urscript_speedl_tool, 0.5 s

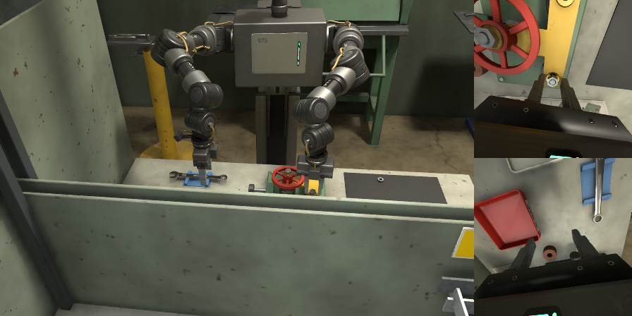R -139 870 1076, 0 100 0, 14 0 99, 72. L 210 903 1017, 0 100 0, 97 0 -23, 31. Camera 1019, -2 60 80, 100 4 0

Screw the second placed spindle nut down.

speedl(in_tool([0.000, 0.000, 0.000, 0.00, 0.00, 0.00]), a=5) # right
rq_move(88) # right
speedl(in_tool([0.001, -0.001, 0.000, 0.00, 0.00, -0.22]), a=5) # left
rq_move(255) # left
